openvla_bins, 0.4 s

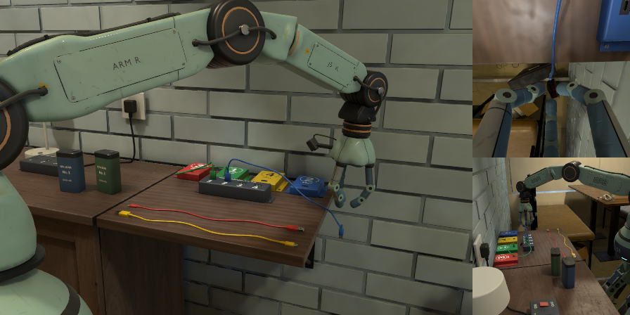R 246 95 918, -7 96 28, 79 -12 60, 21, tips 0 -19 147, 16 9 146, -16 9 146. Base. Camera 1159, 1 -97 -26

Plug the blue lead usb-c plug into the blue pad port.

126 161 135 126 131 125 37 128 128 128 128 128 128 128 128 128 128 128 128
